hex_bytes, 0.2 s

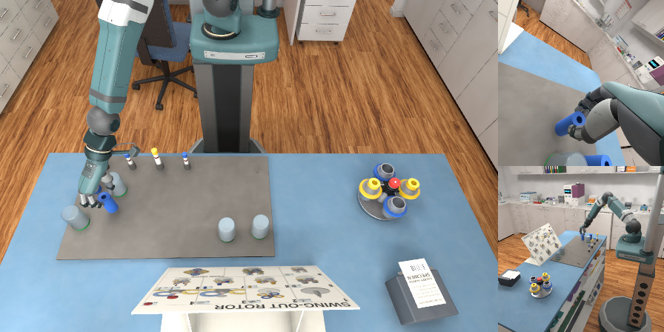R -381 764 402, 0 100 0, -49 0 -87, 26, tips 15 26 124, 21 67 125, 4 68 125. Base. Camera 862, 3 83 56, 100 -4 0

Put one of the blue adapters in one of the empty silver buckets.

7FF801729800800800E117F47D98097FB80E80A800800800800800800
